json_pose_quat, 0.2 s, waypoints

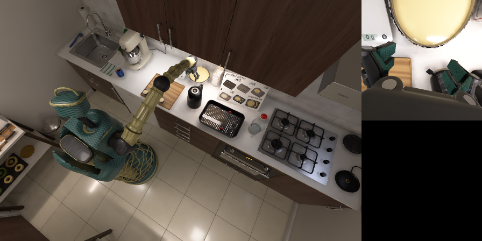R 988 -238 151, 1 0 -100, -19 -98 0, 112. Base. Camera 48 -779 1544, 31 24 -92, 55 -83 -3
{"arm": {"position": [0.988, -0.238, 0.151], "rotation": [0.000, 0.995, -0.097, 0.007], "gripper": 0.112}, "base": [0.000, 0.000, 0.000]}

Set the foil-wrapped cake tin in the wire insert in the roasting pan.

{"arm": {"position": [0.997, -0.242, 0.143], "rotation": [-0.001, 0.995, -0.102, 0.005]}}
